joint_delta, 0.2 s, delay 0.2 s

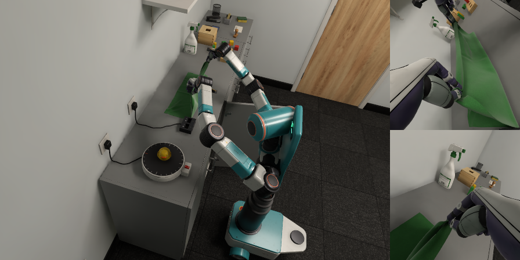R joints 95 67 -43 66 37 -90 61, 589 -676 1038, 34 -1 -94, 25 -96 10, 0, tips 14 45 121, 24 51 120, 6 54 123, -8 29 64, -17 31 57. L joints 123 -12 -86 57 91 -57 -2, 589 -295 1039, 34 0 -94, -30 95 -11, 0, tips 15 -43 122, 22 -54 121, 4 -49 124, -12 -48 120, -27 -50 106. Torso joints 225. Camera 303 941 2086, 13 -66 -74, -95 -28 9

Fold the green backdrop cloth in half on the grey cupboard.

R481565516579537427483500t508539473i493480490m498479487r500500499l501500501 L515525520594519466564501t508460471i497525488m502514492
